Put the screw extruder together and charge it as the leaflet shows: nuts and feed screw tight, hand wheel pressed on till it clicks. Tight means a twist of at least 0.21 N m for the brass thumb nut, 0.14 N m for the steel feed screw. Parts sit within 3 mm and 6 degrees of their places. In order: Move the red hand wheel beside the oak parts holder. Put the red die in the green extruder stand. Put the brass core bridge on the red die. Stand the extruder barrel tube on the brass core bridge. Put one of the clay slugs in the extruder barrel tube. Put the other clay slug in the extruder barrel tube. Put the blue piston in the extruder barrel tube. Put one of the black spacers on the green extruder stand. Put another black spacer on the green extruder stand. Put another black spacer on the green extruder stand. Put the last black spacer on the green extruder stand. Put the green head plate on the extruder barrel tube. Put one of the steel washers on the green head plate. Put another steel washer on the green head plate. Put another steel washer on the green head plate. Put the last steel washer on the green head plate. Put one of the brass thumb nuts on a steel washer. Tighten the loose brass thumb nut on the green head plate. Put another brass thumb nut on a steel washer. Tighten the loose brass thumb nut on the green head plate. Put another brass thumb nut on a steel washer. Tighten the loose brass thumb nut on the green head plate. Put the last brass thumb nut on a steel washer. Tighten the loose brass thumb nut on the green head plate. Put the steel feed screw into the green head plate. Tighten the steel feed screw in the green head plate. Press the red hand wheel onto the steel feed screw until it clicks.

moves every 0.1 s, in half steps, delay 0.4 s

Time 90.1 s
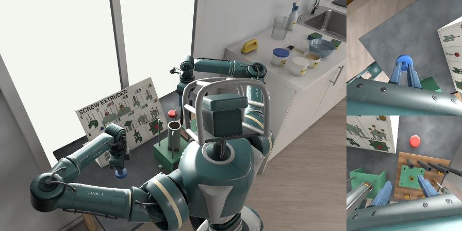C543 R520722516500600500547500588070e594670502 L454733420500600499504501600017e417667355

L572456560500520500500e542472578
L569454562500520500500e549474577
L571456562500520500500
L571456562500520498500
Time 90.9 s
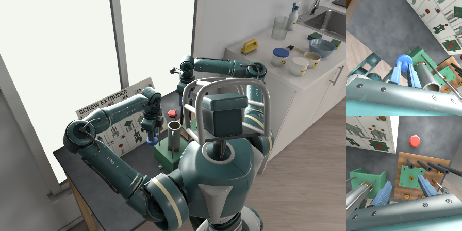C543 R520722516500600500547500588070e594670502 L487712448500600499535501594017e438651395

L541500537500506500500
L521520520
L505518507
hold
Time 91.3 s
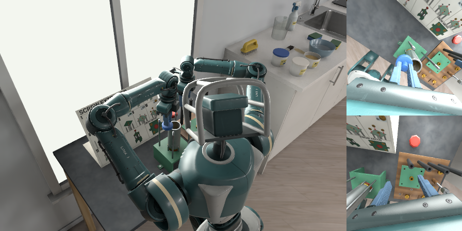C543 R520722516500600500547500588070e594670502 L501704460500600499544501590017e449649405

hold
hold
L500508498
L500514498
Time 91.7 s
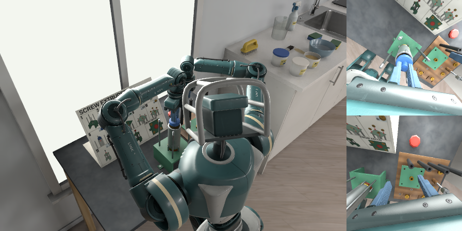C543 R520722516500600500547500588070e594670502 L507705465500600499546501589017e454650411

L500514498
L500512500
L500510500
L500510500
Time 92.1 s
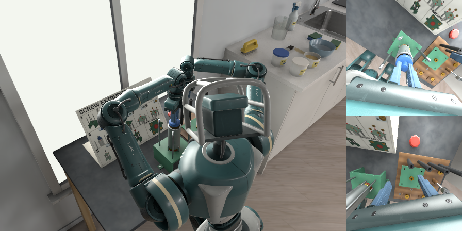C543 R520722516500600500547500588070e594670502 L507707465500600499546501589017e454650411

hold
hold
hold
L500510500
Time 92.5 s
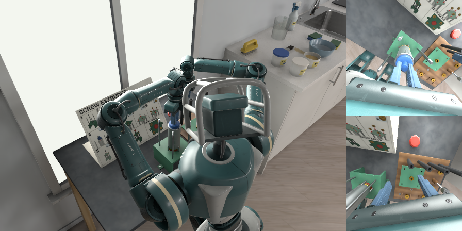C543 R520722516500600500547500588070e594670502 L507709465500600499546501589017e454651411

L500524500
L500536500
L500540500
L500532500
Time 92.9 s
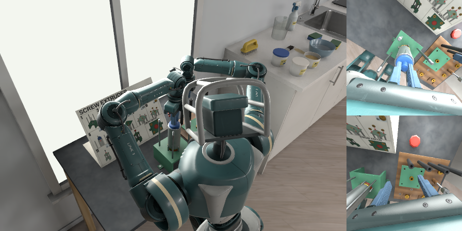C543 R520722516500600500547500588070e594670502 L507710465500600499546501589017e454651411

L500522500
L500512500
hold
hold
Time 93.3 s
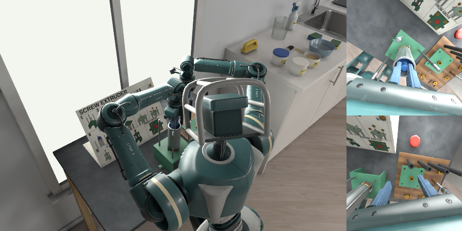C543 R520722516500600500547500588070e594670502 L507718465500600499546501589017e453655413

L500500500500500500515
L500500500500500500505
hold
hold
hold
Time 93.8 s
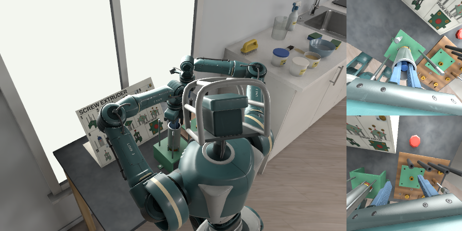C543 R520722516500600500547500588070e594670502 L507720465500600499546501589017e453655413

hold
R499506506500502500466 L500488500
R497516518500506500500 L500466500
R496526526500510498500 L496440497
R497532532500516498500 L491420493
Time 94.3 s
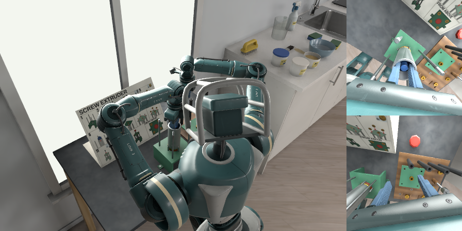C543 R520722516500600500547500588070e594670502 L507720465500600499546501589022e453655413

R495530532500516500500 L473436478500496500500
R496524526500512500500 L448482455500492500500
R498516516 L430522442500488500500
R499506506502502500500 L426540442500486500500
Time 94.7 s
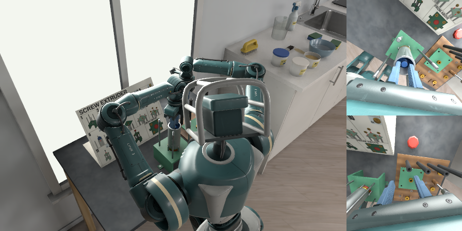C543 R519726520501600500552500586042e592672503 L506710464500600499546501589022e453651410

L430548442500484500500
L434550445500482500500
L432552443498480500500
L432552443498480500500e452520432
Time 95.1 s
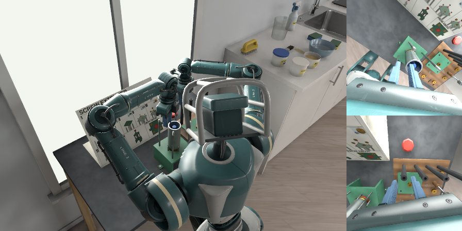C543 R519731524501600500558500582036e590674504 L494708455500600500540500592022e440650398

L434552445500480500500e458520431
R500500500 L432552445500480502500
L432552445500480500500
L432552445500480500500
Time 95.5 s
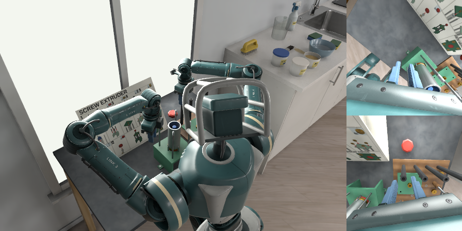C543 R519731524500600500558499581036e591674504 L479719442501600499527500596022e428655384

L432550445500480500500
L432550445500482502500
L432552445500482502500
L434552445500484502500e492536422
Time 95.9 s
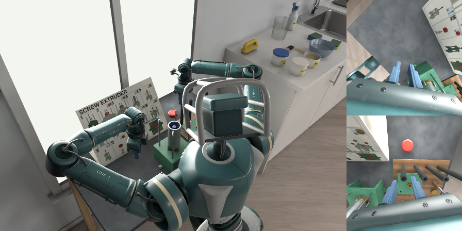C543 R519731524500600500558500581036e591674504 L464730430501600500512500599022e420662368

L436548445500486500500e500534425
L439544450500488500500
L448538457498490502500
L462530470498494502500
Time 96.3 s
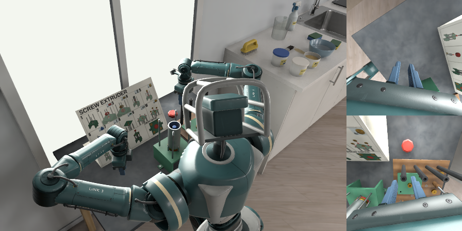C543 R519731524500600500558500581036e591674504 L449742418500600500497500600022e416671350

L477518482500496500500
hold
L498500498
hold
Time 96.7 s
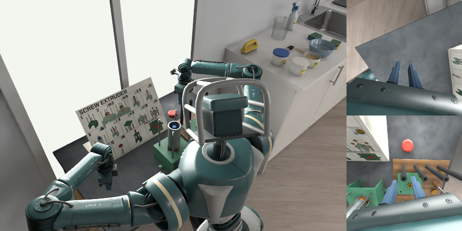C543 R519731524500600500558499581036e591674504 L437751408500600500489500599022e417678337

L500500500
R498508500
R498522500
R498534502
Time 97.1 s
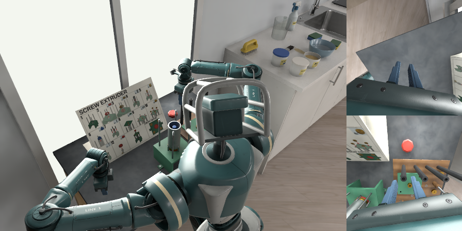C543 R519731524500600500558499581036e591674504 L435752406500600500488500599022e417679335

R498540502e498508502
R498540500
R498532500500500502500
R500522500
R500510500
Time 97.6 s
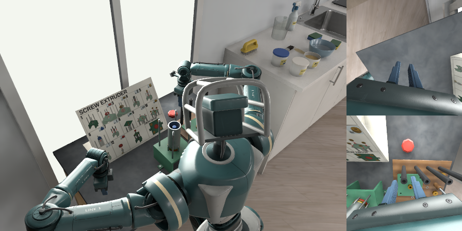C543 R518736525500600500558499581036e590676504 L435752406500600500488500599022e417679335

hold
R500500500
R500500500500500500464
hold
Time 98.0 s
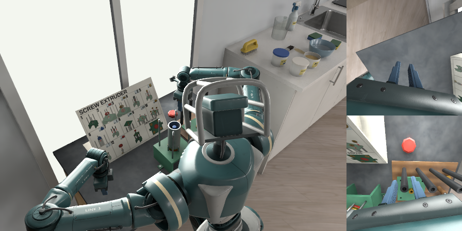C543 R518742525500600500558500581036e590677504 L435752406500600500488500599022e417679335

hold
hold
hold
hold
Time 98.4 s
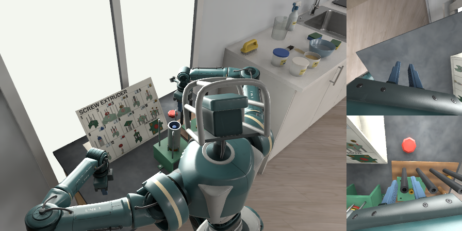C543 R518743524500600500558500581027e590677504 L435752406500600500488500599022e417679335

R500496500
R500476500
R500452500
R500430500
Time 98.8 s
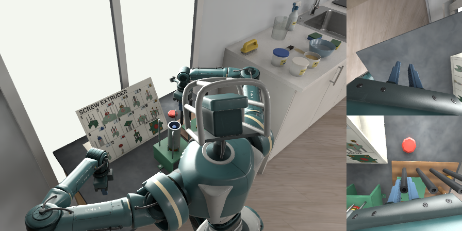C543 R518743524500600500558500581017e590677504 L435752406500600500488500599022e417679335

R500420500e499468494
R500428500e497468493
R500446500
R500472500
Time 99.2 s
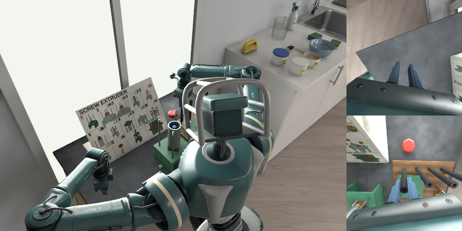C543 R518733525500600500558500581017e590674504 L435752406500600500488500599022e417679335

hold
hold
hold
hold
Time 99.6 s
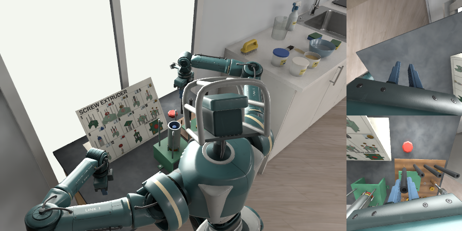C543 R518721525500600500558500581017e590669503 L435753406500600500488500599022e417679335

R499478496500498500500
R494454487500496500500
R481442465500490500500
R473438443500484500500
R467438430498480500500e473464490
R463440427498478500500e470462487
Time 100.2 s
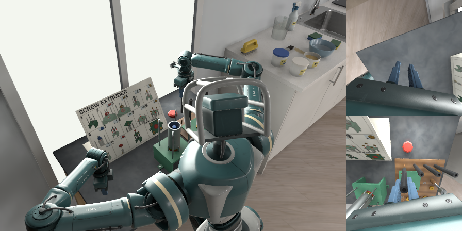C543 R518718524500600500557500582017e589668502 L435752406500600500488500599022e417679335

R463442425500474500500
R463444425500472500500
R463444425498472500500
R463442425498472500500
